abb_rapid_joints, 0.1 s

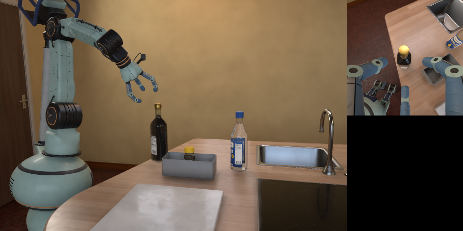R joints 69 -16 122 48 72 21, 270 -222 1225, 61 15 -78, -16 -94 -31, 75, tips 0 -45 147, 39 23 147, -39 23 147. Torso joints 280. Camera -232 -1350 1320, 48 86 -16, 87 -49 -2
MoveAbsJ [68.6,-15.6,121.7,48.2,72.2,21.4], vmax, fine, tool0;
g_MoveTo 74.8;
Set_thumb [0.0,-45.4,146.6];
Set_index [39.2,22.9,146.9];
Set_middle [-39.2,22.9,146.9];
Set_torso [280.0];

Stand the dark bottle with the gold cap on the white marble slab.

MoveAbsJ [62.1,-14.2,124.3,50.4,64.9,22.2], vmax, fine, tool0;
g_MoveTo 58.1;
Set_thumb [0.0,-35.4,146.6];
Set_index [30.2,17.9,146.9];
Set_middle [-30.2,17.9,146.9];
